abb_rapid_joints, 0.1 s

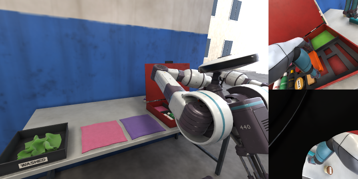R joints 129 84 -85 83 114 -96 -85, 603 -664 920, 0 -21 -98, 6 98 -21, 61, tips 21 17 153, 30 99 155, 6 99 155. L joints 142 -9 -92 110 71 -98 118, 490 -321 925, -1 1 -100, -100 1 1, 97, tips 21 1 154, 30 -118 157, 6 -115 154. Torso joints 283. Base. Camera -252 677 1361, 87 -40 -28, -41 -91 2
T_ROB_R: MoveAbsJ [129.1,84.2,-84.6,82.7,114.3,-96.4,-85.1], vmax, fine, tool0;
T_ROB_R: g_MoveTo 61.5;
T_ROB_R: Set_thumb [21.1,17.1,153.3];
T_ROB_R: Set_index [30.2,99.2,154.7];
T_ROB_R: Set_middle [5.6,98.8,154.5];
T_ROB_L: MoveAbsJ [141.9,-8.9,-92.5,110.3,71.0,-98.0,117.8], vmax, fine, tool0;
T_ROB_L: g_MoveTo 96.8;
T_ROB_L: Set_thumb [20.8,1.0,154.3];
T_ROB_L: Set_index [29.6,-117.5,156.6];
T_ROB_L: Set_middle [5.9,-114.7,154.3];
Set_torso [282.5];
Set_base [0.0,0.0,0.0];

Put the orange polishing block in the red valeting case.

T_ROB_R: MoveAbsJ [129.1,84.2,-84.6,82.7,114.4,-96.3,-85.1], vmax, fine, tool0;
T_ROB_R: g_MoveTo 61.2;
T_ROB_R: Set_thumb [21.0,16.5,153.3];
T_ROB_R: Set_index [30.2,99.0,154.7];
T_ROB_R: Set_middle [5.6,98.7,154.5];
T_ROB_L: MoveAbsJ [140.2,-9.7,-94.2,110.2,68.8,-97.3,119.0], vmax, fine, tool0;
T_ROB_L: g_MoveTo 81.8;
T_ROB_L: Set_thumb [19.7,-7.8,155.3];
T_ROB_L: Set_index [29.7,-117.7,157.2];
T_ROB_L: Set_middle [5.6,-107.0,153.6];
Set_base [0.1,0.1,0.0];
